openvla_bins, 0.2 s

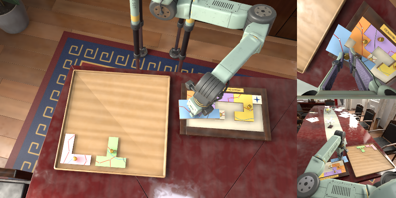R 183 51 996, -1 35 94, 85 -49 19, 13. Base. Camera 1050, 0 -36 -93

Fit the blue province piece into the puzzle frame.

145 142 137 127 133 139 17 128 128 128
